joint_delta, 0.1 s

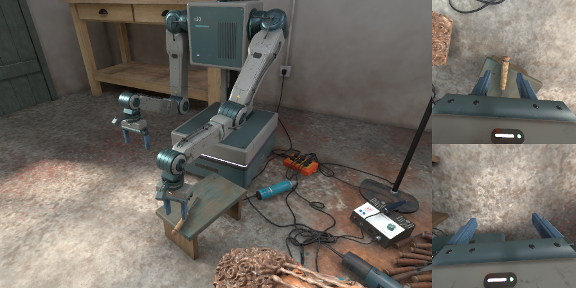R joints 6 0 109 0 -115 0, 469 -240 293, 0 0 -100, 0 -100 0, 110. L joints 40 -8 51 -7 -89 12, 711 148 246, 3 1 -100, 13 -99 0, 50. Torso joints 271. Camera 1215 580 895, -76 -41 -50, -47 88 -1

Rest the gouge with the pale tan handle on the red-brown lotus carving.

R500500499500501500500 L504500455500540505500
